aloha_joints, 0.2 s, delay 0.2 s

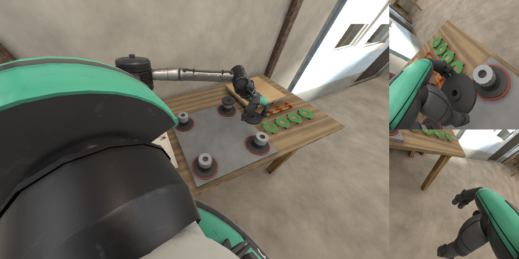R joints 26 105 -39 125 90 -32 4, 401 -337 217, 1 1 -100, 91 42 1, 84, tips 15 -3 124, 24 96 125, 6 96 125, -10 40 66, -22 39 59. L joints 67 66 -75 104 70 -48 14, 523 244 172, -1 0 -100, -89 45 0, 76, tips 14 -3 124, 24 -93 125, 6 -94 125, -10 -43 56, -22 -42 51. Torso joints 319. Base. Head 52 48. Camera 72 62 594, 37 53 -76, 79 -61 -4
[1.171, 1.153, -1.302, 1.810, 1.219, -0.841, 0.241, 0.80, 0.014, -0.003, 0.124, 0.024, -0.093, 0.125, 0.006, -0.094, 0.125, -0.010, -0.043, 0.056, -0.022, -0.042, 0.051, 0.450, 1.837, -0.685, 2.188, 1.578, -0.554, 0.068, 0.88, 0.015, -0.003, 0.124, 0.024, 0.096, 0.125, 0.006, 0.096, 0.125, -0.010, 0.040, 0.066, -0.022, 0.039, 0.059, 0.319, 0.000, 0.000, 0.000, 0.909, 0.836]

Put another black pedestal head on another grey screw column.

[1.216, 0.965, -1.363, 1.695, 1.247, -0.824, 0.135, 0.64, 0.015, -0.016, 0.125, 0.023, -0.087, 0.126, 0.006, -0.087, 0.125, -0.010, -0.042, 0.056, -0.021, -0.042, 0.050, 0.460, 1.849, -0.682, 2.194, 1.595, -0.556, 0.063, 0.88, 0.015, -0.003, 0.124, 0.024, 0.096, 0.125, 0.006, 0.097, 0.125, -0.010, 0.041, 0.065, -0.021, 0.039, 0.059, 0.315, 0.000, 0.000, 0.000, 0.908, 0.835]
